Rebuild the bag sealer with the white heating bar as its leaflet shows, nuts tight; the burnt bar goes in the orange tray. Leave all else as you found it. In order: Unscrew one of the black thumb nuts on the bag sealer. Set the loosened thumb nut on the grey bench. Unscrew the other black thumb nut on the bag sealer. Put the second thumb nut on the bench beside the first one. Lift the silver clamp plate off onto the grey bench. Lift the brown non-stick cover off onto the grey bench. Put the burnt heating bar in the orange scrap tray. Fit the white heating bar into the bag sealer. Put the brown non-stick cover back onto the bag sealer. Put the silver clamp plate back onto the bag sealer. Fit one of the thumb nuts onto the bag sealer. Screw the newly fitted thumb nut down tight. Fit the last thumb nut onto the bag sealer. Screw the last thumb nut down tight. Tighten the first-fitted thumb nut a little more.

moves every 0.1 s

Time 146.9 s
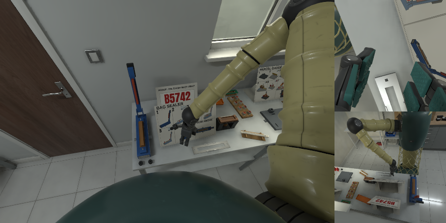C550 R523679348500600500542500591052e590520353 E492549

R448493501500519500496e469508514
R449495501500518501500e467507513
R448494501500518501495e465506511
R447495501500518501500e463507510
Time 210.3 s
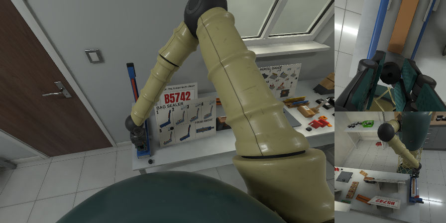C550 R459681337500600500598500518025e523524358 E492549

hold
hold
R499501500
R499502500
R499503499
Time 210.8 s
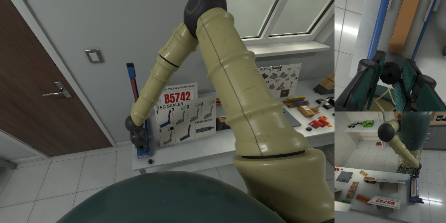C550 R458681337500600500598500518025e523524358 E492549

R499504499
R500505500
R500506500
R500507500
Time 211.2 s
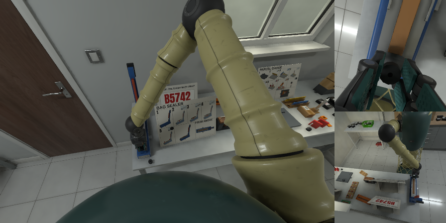C549 R458684338500600500598500518025e522526358 E492549

R499506499
R499503499
R500500499
hold
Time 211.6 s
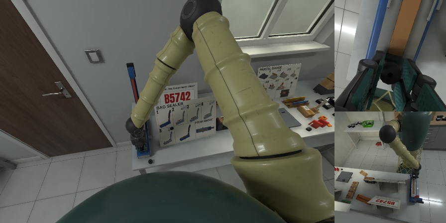C550 R459685337500600500598500518025e521527358 E492549

hold
hold
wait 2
R499500499500503500500
R499500499500519500500
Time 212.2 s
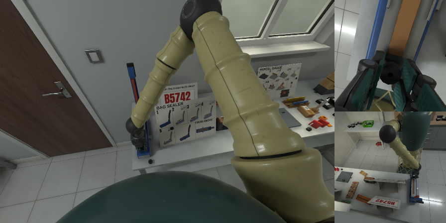C550 R459685337500600500599500517025e520526358 E492549

R499500500500537500500e497498498
R499499500500545500500e497498498
R499499500500546500500e496497498
R499499500500546500500e494495497
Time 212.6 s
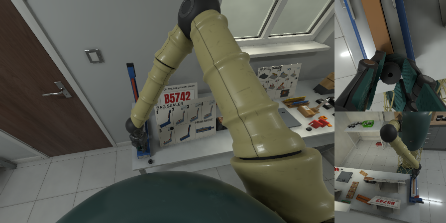C550 R458685337500600500590500457025e519525357 E492549

R499499500500543500500e495495496
R500499500500528500500e497497497
R500499500500510500515e499498499
R500499500500501500511e500499500
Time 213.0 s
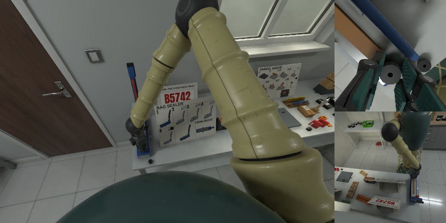C550 R458685337500600500564500423025e517524356 E492549

Re500499500
hold
R500500500500496500500
R500500500500478500500
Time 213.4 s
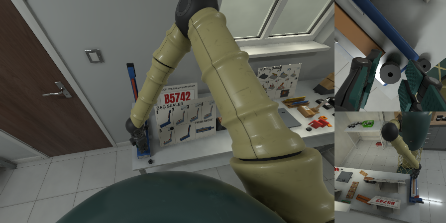C550 R458685337500600500567500425036e517524356 E492549

R500500500500459500500e507505504
R500500500500450500500e510507506
R500500500500448500500e508506505
R500500500500449500500e506504503
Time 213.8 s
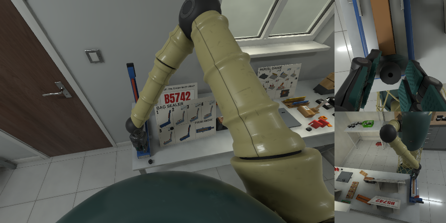C550 R458685337500600500599500485036e520526358 E492549

R500500499500450500500e505504503
R500500499500449500500e505503502
R500499500500449500500e504503502
R500500500500449500500e504503502
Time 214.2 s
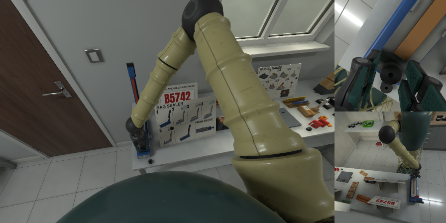C550 R459685337500600500581500558036e522527359 E492549

R500500500500450500500e503502502
R499500500500449500500e502503502
R499500500500449500500e502502501
R500501500500449500500e502502501
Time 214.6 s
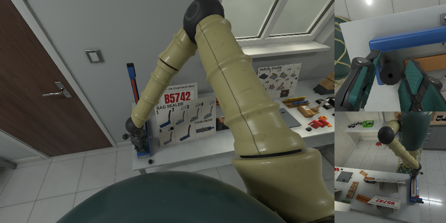C550 R458685337500600500527500596036e523529360 E492549

R501500500500450500500e503502501
R500499500500450500500e503501501
R500500499500450500500e502502501
R500500499500450500500e501501501
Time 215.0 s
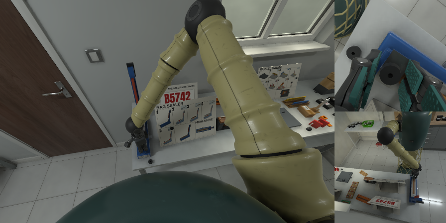C550 R458685337500600500453500588036e524529360 E492549

R500500500500450500500e501500501
R500500500500451500500e502501501
R500499500500450500500e502501501
R500499499500450500500e502500501
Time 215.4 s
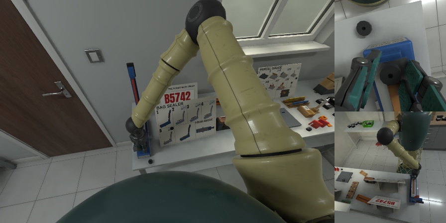C550 R459685337500600500403501523036e525530361 E492549

R499500500500450501500e501501501
R499501500500450501500e501501500
R500500500500451500500e501501500
R501499500500451500500e502501501
